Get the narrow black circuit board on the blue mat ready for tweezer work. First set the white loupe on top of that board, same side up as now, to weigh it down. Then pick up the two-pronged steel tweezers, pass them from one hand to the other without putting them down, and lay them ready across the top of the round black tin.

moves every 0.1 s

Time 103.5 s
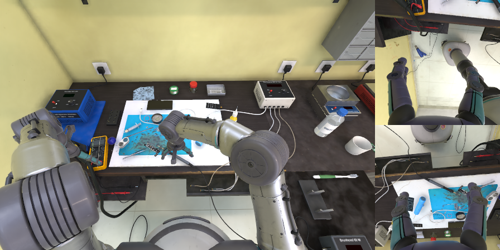C554 R491634321500600500400500498083t500450596i508549597m492549597e533573290 L424614305500600500600500502083t500550596i508451597m492451597e460556265

hold
L500502505500498500500t500496500i500504500m500504500
L500507514501495500500t500495500i500505500m500505500
L500512525502491501500t500495500i500505500m500505500
L500517534503485502500t500496500i500504500m500504500
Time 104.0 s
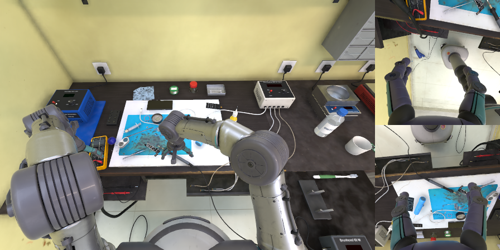C554 R491634321500600500400500498083t500450596i508549597m492549597e533573290 L424618312499600502599501512078t500545596i508456597m492456597e459558270

L501520540504480502500t500495501i500504501m500504501
L501521543505477503500t500483502i500513502m500513502
L501522544506476503500t500500499i500501500m500501500
L500522545506475503500t500495500i500505500m500505500
L500521545506474503500t500508498i500494498m500494498
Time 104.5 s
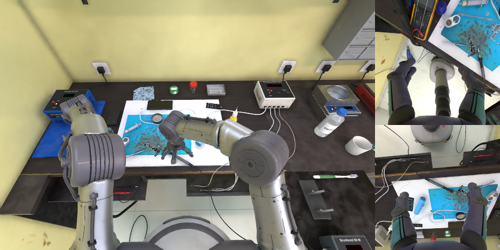C554 R491634321500600500400500498083t500450596i508549597m492549597e533573290 L424630336491599509585503553063t500537597i508463598m492463598e459570287

L500521544505474503500
L501521543505477502500
L501520542505480502500
L500517535504484502500
L500513526503489501500
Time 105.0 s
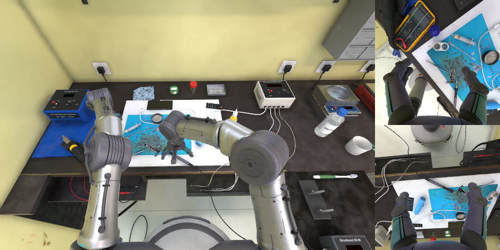C554 R491634321500600500400500498083t500450596i508549597m492549597e533573290 L424640357484598511560501580073t500543596i508458596m492458596e454591300

L500507515
L500502506501498500500
hold
hold
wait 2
L501500500
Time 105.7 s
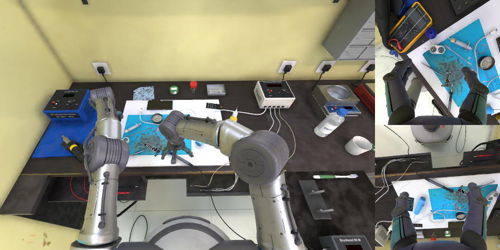C554 R491634321500600500400500498083t500450596i508549597m492549597e533573290 L424641360483598512557500582073t500543596i508458596m492458596e450596302

R500504499e500504500 L500504500e501506500
R500512499e500512500 L500512500e500513500
R500519500e500519500 L500519500e500519500
R500524500e499522501 L500524500e501522500
R500524500e499522501 L500524499e501522500
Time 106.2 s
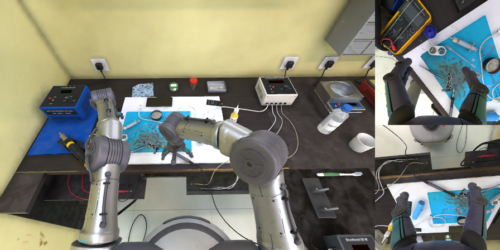C554 R491636321500600500400500498083t500450596i508549597m492549597e533572290 L424643360483598512557500582073t500543596i508458596m492458596e451596302

R500523500e500522500 L500523499e501521500
R500522500e500522500 L501522500e500521500
R500520499e500521500 L501520500e500521500
R500521499e500521500 L500520500e500521500
R500521500e500521500 L500520499e500521500
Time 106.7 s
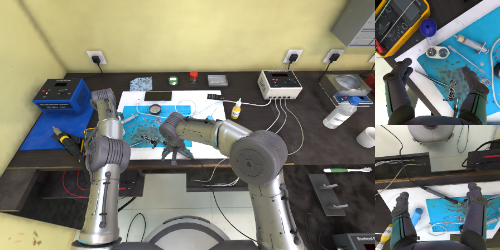C554 R491636321500600500400500498083t500450596i508549597m492549597e533572290 L424643360483598512557500582073t500543596i508458596m492458596e451596302

R500520500e500521500 L500520500e500521500
R500515500e501519499 L500516500e499519500
R500508500e501513498 L500509499e499513499
hold
L500499500
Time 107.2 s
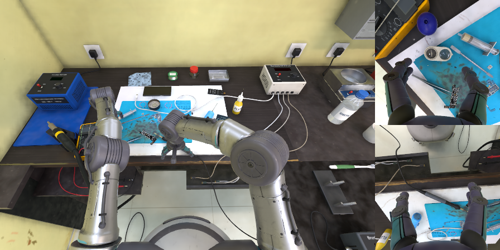C554 R491634321500600500400500498083t500450596i508549597m492549597e533573289 L425641360483598512557500582073t500543596i508458596m492458596e451596302

hold
hold
L500502500500500501500
L499509501501500502500
L497518502501499502500
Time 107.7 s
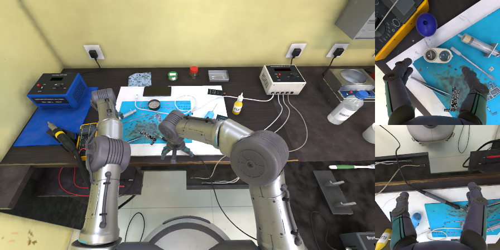C554 R491634321500600500400500498083t500450596i508549597m492549597e533573290 L424644360482597513557500582073t500543596i508458596m492458596e451597302

L496524503501499503500
L495525503502499503500
L496520503
L498514502
L499507501
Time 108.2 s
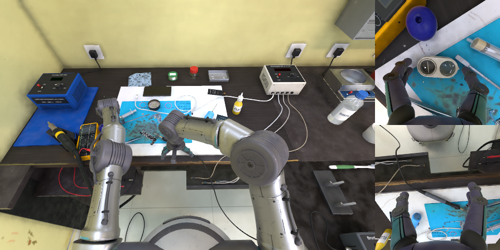C554 R491634321500600500400500498083t500450596i508549597m492549597e533573290 L422654361479597514556500583073t500543596i508458596m492458596e450604304

hold
R501500499 L500500500
Lt500497500i500503500m500503500
Lt500493500i500506500m500506500
Lt500494500
Li500506500m500506500
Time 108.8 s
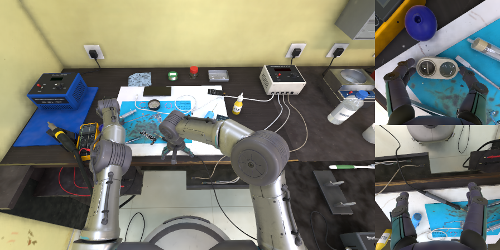C554 R491634321500600500400500498083t500450596i508549597m492549597e533573289 L422654362479597514556500583063t500537596i508463596m492463596e450604304

Li500506500m500506500
Lt500499500i500506500m500506500
Lt500498500i500506500m500506500
Lt500497500i500506500m500506500
Li500503500m500503500
Lt500488500i500508500m500508500
Lt500479499i500515499m500515499
Lt500476497i500517498m500517498
Lt500475496i500519497m500519497
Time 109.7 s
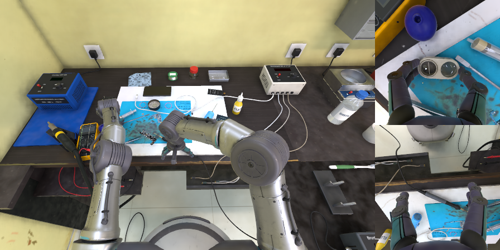C554 R491634321500600500400500498083t500450596i508549597m492549597e533573289 L422654362479597514556500583053t500535596i508470597m492470597e450604304

Lt500475496m500519497
hold
Li500519497
hold
L500498500
L500491500
L501483499500502500500
L504476498500509500500
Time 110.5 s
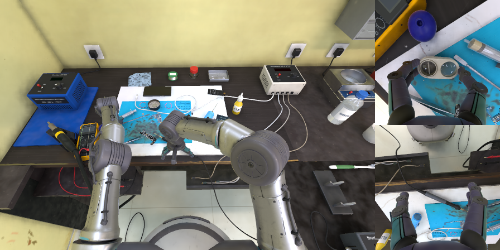C554 R491634321500600500400500498083t500450596i508549597m492549597e533573289 L422651362479597514557500582053t500534596i508470597m492470596e450602303

L509474498500517500500
L515479497500523501500
L519487496500527500500
L520493495500528500500
L519497495500528500500
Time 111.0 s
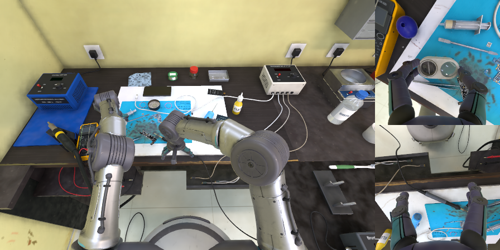C554 R491634321500600500400500498083t500450596i508549597m492549597e533573290 L430642360486597522585500552053t500534596i508470597m492470596e457590300

L519499496500528500500
L518500496500528500500
L518499496500528500500
L518499496500528500500
L517499496500528500500
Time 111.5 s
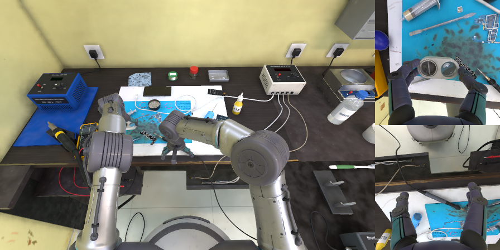C554 R491634321500600500400500498083t500450596i508549597m492549597e533573290 L440641358499597526600501503053t500534596i508470597m492470596e458583297

L517499496500528500500
L518500496500528499500
L518500496500528499500e500497499
L518500496500528500500e501498499
R500500500 L520500496500528500500
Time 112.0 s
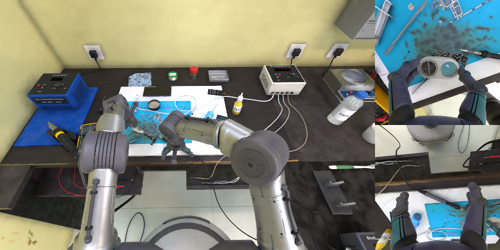C554 R491634321500600500400500498083t500450596i508549597m492549597e533573290 L450642356512597523588500452053t500534596i508470597m492470596e457581295

L521502496500528500500
L520506496500527500500
L515513497500522500500
L509516498500516500500
L504511499500508500500
